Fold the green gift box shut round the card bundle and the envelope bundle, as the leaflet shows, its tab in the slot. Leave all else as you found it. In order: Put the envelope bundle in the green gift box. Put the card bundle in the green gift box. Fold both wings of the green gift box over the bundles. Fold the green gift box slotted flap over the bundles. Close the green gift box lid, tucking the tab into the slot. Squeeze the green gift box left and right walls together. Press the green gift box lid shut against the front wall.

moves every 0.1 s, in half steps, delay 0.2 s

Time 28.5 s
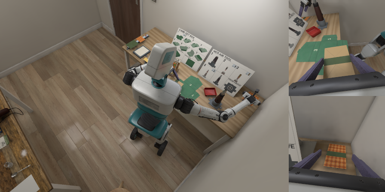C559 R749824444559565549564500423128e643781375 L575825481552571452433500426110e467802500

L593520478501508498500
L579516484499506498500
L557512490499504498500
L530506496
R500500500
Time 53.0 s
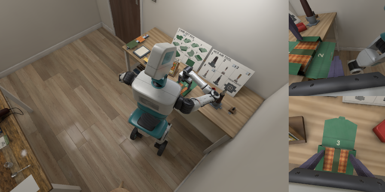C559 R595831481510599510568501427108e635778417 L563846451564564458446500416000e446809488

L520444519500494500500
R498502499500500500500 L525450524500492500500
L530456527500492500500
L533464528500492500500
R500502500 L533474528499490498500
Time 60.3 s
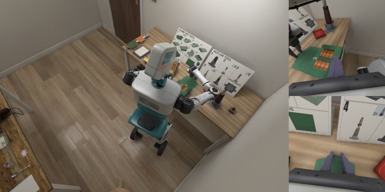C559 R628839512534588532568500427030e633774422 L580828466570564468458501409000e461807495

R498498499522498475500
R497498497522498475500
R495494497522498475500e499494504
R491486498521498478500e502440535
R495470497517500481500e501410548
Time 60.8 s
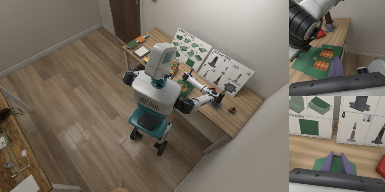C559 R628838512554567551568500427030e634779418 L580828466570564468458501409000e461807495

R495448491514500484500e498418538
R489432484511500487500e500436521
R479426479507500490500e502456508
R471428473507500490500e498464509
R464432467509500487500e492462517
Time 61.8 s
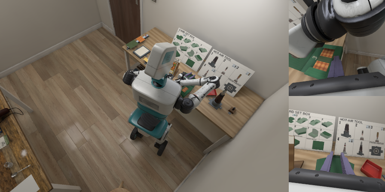C559 R614809499569531565569500427030e630750432 L580828466570564468458501409000e461807495

R463490471512500484500e347414589
R474488474512502484500e343436569
R487492483509504489500e398472537
hold
R500500500
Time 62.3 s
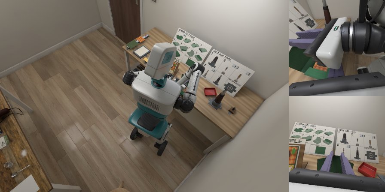C559 R605804491572509569569500428030e598735452 L580828466570564468458501409000e461808494

hold
hold
R500500500499500498516
hold
hold
hold
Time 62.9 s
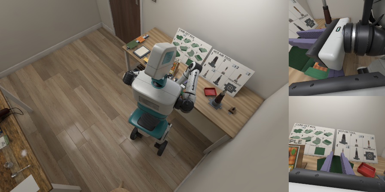C559 R605804491572508569569500427030e594734454 L580828466570564468458501409000e461807494

hold
R500502500498500501500
R503500503497498503500
R511498509491490507500e532474482 L496506499499502502500
R518496518486484510500e557460467 L495506497
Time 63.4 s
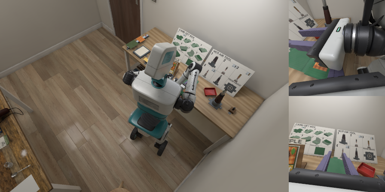C559 R605804490572509568569500427046e594734454 L580828466570564468458501409000e461807494

R525494522481480514500e578448447 L495506497501504502500
R525494524479476514500e592442428
R525494524478474517500e597446408 L495506497501502502500
R525492524478474517500e597454394
R523492523477474515500e585462389 L498506499
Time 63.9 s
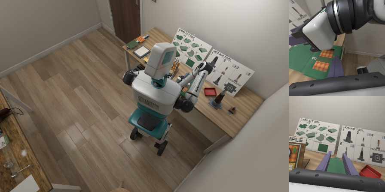C559 R610803495560525576579498439046e610723442 L579828466569564466456501410000e461807494

R521496523477472513460e569474391
R521504523478472510460e559490400
R521512521477470508460e549506415
R518518520477470507500e539510431
R518520520479470506464e524510452
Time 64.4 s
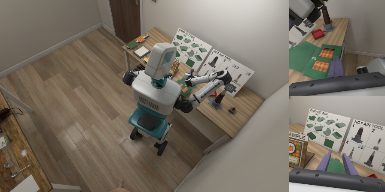C559 R616802502535548580592497461046e632715414 L579828466569564466455501410000e461807495

R518522518478470504500e515506467
R517518516478472504500e509504481
R515514515480474504500e502502493
R512514513484476502500e499502504
R512514513486480502500e499502511
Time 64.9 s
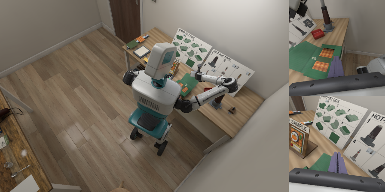C559 R622807507511566574599497488000e638717402 L579828466569564466455501411000e461807495

R512512511487482499500e497502513
R511512509489482499500e497506513
R510512507489482499500e509524504
R507516510489478497500e526558497
R508526508488470495500e532580495
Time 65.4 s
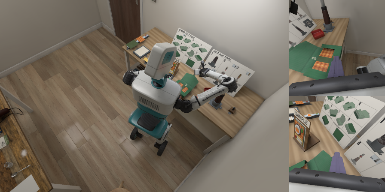C559 R625810510497575566600497508000e638718404 L579828466569564466455501411000e461807495

R510532507491466490500e525580499
R510534507494466487500e514566506
R508536506496466487500
R508534506496466487500
R508534508496466485500
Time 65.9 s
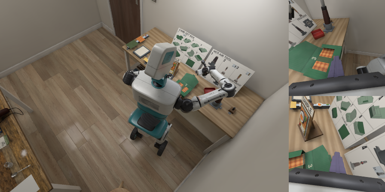C559 R628817513486582556593493535000e644736405 L579828466569564466455501411000e461807495

R508534508496466485500
R508530506497470488500
R505524505497476490500
R505514503498486494500
R502504501499494496500
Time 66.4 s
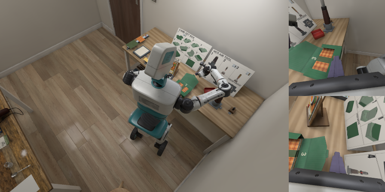C559 R630826515480586547576484563000e643745412 L579828466569564466455501411000e461807495

hold
hold
R492502492501502502500
R481502485
R478492479499500502500
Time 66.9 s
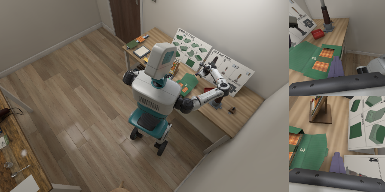C559 R630828515479587545571482568000e642746413 L579828466569564466455501411000e461807495

R476478480497500503500
R472470475495500505500
R467468470494500508500
R461470463492500508500
R463472465490498509540e502478485
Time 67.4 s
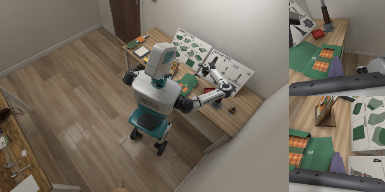C559 R624824510477587544572485567000e644743409 L579828466569564466455501411000e461807495

R482478482487498512540
R502484499485500515540
R487492491484500517540
R462502469483498519540
R455514459481500522530
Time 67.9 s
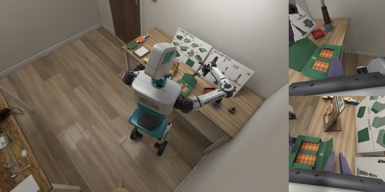C559 R619816504469588535573499568030e644739407 L579828466569564466455501411000e461807495

R458524460478500525500
R461534463476500525500
R466538468478500525500
R471542473478500525500
R475540478479500522500
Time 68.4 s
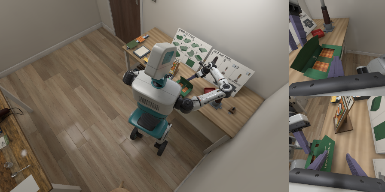C559 R608821494450585517570528566078e644744409 L579828466569564466455501411000e461807495

R486524487487500512500
R495508497
R500502500500500500500
hold
hold
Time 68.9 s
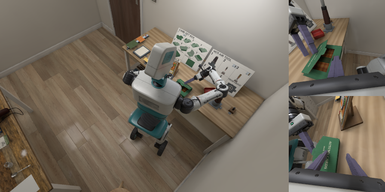C559 R602828489437577505564548560078e642752414 L579828466569564466455501411000e461807495

R495498495503500497500 L498506499
R487496489506500492500e509480479 L495506497e499502498
R481496483507500490500e513474471 L495506495e498502499
R478496479509500489500e513478465 L495506495
R475498478510500491500e511478466
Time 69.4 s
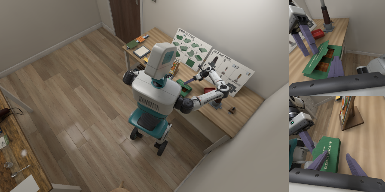C559 R601828488439579507565545561078e643750412 L579828466569564466455501411000e461807494

R477500477508500492500e510484468
R481502483508500492500e507492475
R486502487507500494500e504490484
R493504491503500497500
hold
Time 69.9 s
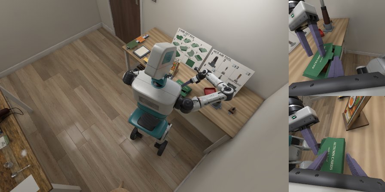C559 R595827482447583515569533564078e646745403 L578828465569564466455501411000e460807494

R500500500
hold
R500500500500498500494
R501500502498498501500
R502502501497498503500
hold
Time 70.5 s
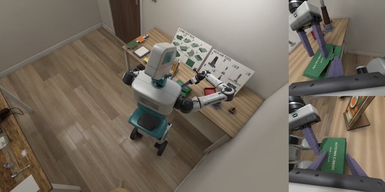C559 R594828481448584516569531565078e646744402 L578828465569564466455501411000e460807494

R502502501499500498500
R500502500506500492500
R498504501511500488500
R499506498511500488500
R499506498509500489500 L498506501
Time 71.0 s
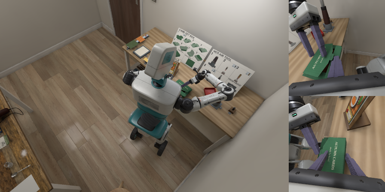C559 R594828481449584515569530566072e646744403 L578828465569564466455501411000e460807494

R499502498507500494500 L503504503
L506502507
R500500500499500502500 L506502507
R500500500495498504500
R498500501495498504500 L503502503500502500500
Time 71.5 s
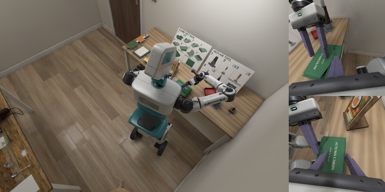C559 R594829481455586522571520568072e647742400 L579828466569564466455500411000e461807495

R498500501495500505500 L504502505500508500500
L504504505500516500500
R500500500497500503500 L504504505502524501500
L502502506502528501500
L502502506502530499500
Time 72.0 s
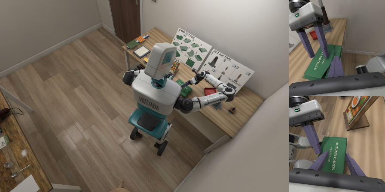C559 R594828481452586519570525567072e646743401 L580828467566564461449500414000e463806496

L502502506500528500500
R498502499502500499500 L502500506500522500500
L502500506502512499500
hold
hold
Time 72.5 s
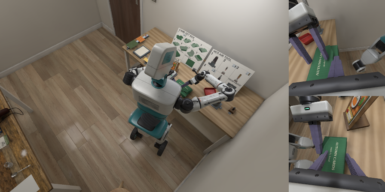C559 R594828481451585518570526567072e646744401 L580828467554564446430499429000e471802500

hold
R499504498501500498500
R499506498505502495500
R499506498505502495500
R499504498505502495500
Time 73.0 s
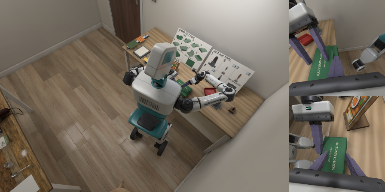C559 R594828481452586519570524567072e646743401 L580828468552564444427500431000e471801500

R499504498503500495500
R499504498503500495500
R499506498
hold
hold
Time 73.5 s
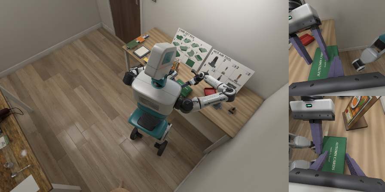C559 R594828481456587524572518567072e647742399 L580828468553564444427500431000e471801500

hold
L501500502500502500500
R502506499501500498500 L501500502500504500500
hold
R502506501501500498500 L502498501
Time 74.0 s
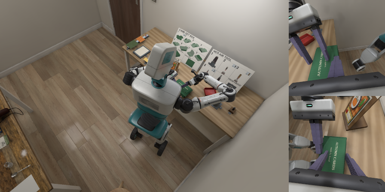C559 R594829481457587524572518567072e647742399 L580828468552564444427500432000e472801500

L503498503
R505506503501500498500 L505498505
hold
R503506503 L505498505
R503506503
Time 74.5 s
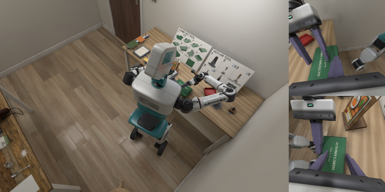C559 R595829481457587525572516567072e647742399 L580829468551565443426499433000e473801501

R502506501 L505498503
R502506501
L505498503
hold
hold
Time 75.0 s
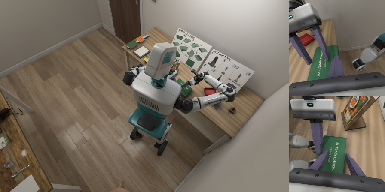C559 R595829482458587525572516567072e647742399 L581829469551565443426499433000e473801501

hold
R500504500505500495500
R500502500507500490500
R499502498509500489500
R499502498507500490496e498482499
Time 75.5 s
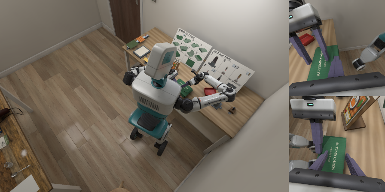C559 R595829482459587526573514567072e647741399 L581829469551565443426499433000e473801501

R497504497
R495506495501498498492
R496506495
R496506495498500501500
hold
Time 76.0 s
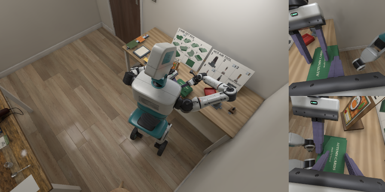C559 R595828482465588531573506568063e646738398 L581828469551565443426499433000e473800501

R497506497497500503500
R497508497495500505500
R499508498495500505500
R499510498497500503500
R499512498
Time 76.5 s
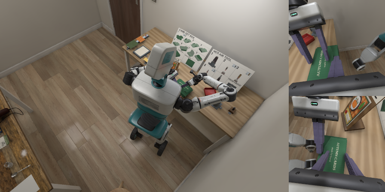C559 R595828481462588529573509568064e647739398 L581828469551565443426499433000e473801501

R499514498498500501500
hold
R499516496496500501500
L505500503
hold
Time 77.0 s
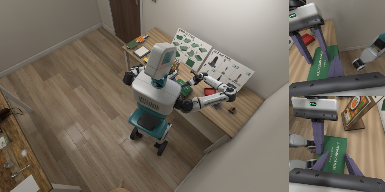C559 R595828482461588528573511568064e647740398 L581828469551565444426500432000e473800501

R499514496 L505500503
R499514498 L505500505
hold
R499516498 L505500503
L505500503
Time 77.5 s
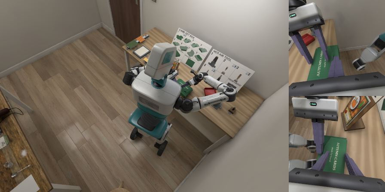C559 R595828482461588528573511568064e647740399 L581828469551565443426500433000e474800501

R499514498 L505500505
hold
hold
hold
hold
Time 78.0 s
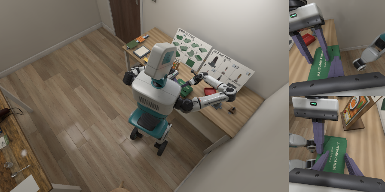C559 R596828482461588528573511568064e647740399 L582828470551564443426500432000e474800501

L502502501
hold
R499516496500500500500
R497518497503500495500
R496518495502500493500 L500500500
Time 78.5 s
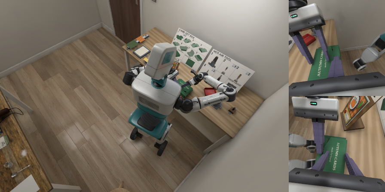C559 R596828482461588528573510568064e647740399 L582828470552564443426500432000e474800501

R494516493503500495500
R494518493503500495500
R496518493503500495500 L499502498
R496518493501498496500e502510499
R496518493501498496500e502516499 L498502499
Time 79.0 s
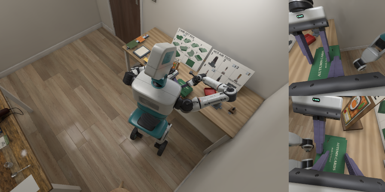C559 R595829482467588534574501568064e646738398 L582828470552564444426500432000e474800501

R496518493501500496500e502510499 L498500499
R496518495501500496500 L498498499
R496516495 L498496499
R496516495 L496492499
L485482513501494502500
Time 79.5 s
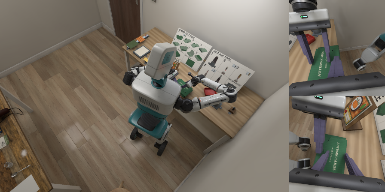C559 R595829482471588538573495568064e647739396 L582828470552564444426500432000e474800501

L473474530503488503500
R498514494496500501500 L468482555505480503500
R499510496495500504500 L466496572504472505500
R499504496491500507500 L467506580504468507500
R499500496490500509500 L467512582504468507500
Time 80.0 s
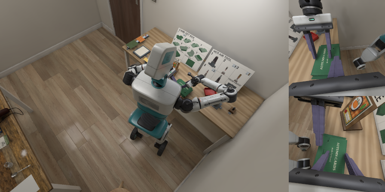C559 R595830482472588538573495568064e647739396 L577824474554566448431500428000e467798503

R499496498 L473520568503478503500
R499494498495500505500 L483530549502490501500
R500494500 L491524527
hold
hold
